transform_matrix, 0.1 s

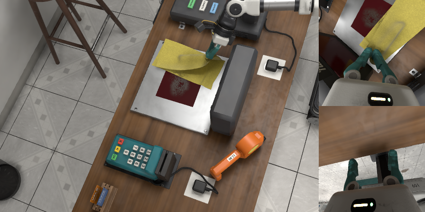R 399 46 53, 0 0 -100, 0 -100 0, 72. L 661 444 105, 27 53 -80, 36 -83 -43, 0. Camera 437 1037 1256, 26 -29 -92, -92 -36 -14
right matrix: 1.000 0.000 -0.002 0.399 0.000 -1.000 -0.002 0.046 -0.002 0.002 -1.000 0.053; gripper: 0.072
left matrix: 0.891 0.364 0.273 0.661 0.176 -0.828 0.532 0.444 0.420 -0.426 -0.802 0.105; gripper: 0.000

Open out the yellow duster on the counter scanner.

right matrix: 1.000 0.000 -0.001 0.400 0.000 -1.000 -0.001 0.046 -0.001 0.001 -1.000 0.053
left matrix: 0.896 0.352 0.272 0.662 0.166 -0.832 0.530 0.442 0.412 -0.430 -0.803 0.106
